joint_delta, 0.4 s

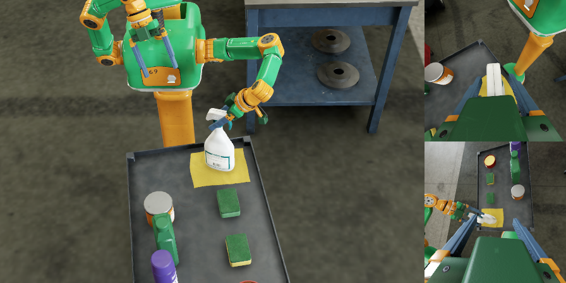R joints 161 4 -103 56 -35 94 -120, 317 38 1284, 40 30 -87, 6 -95 -31, 80. L joints -39 117 39 90 152 -90 -94, 304 195 1054, -23 -61 -76, -94 34 1, 60. Torso joints 795. Camera 1494 255 2271, -67 -4 -74, -2 100 -4

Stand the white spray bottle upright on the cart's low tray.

R500501500501500500500500 L491488493517486520494500
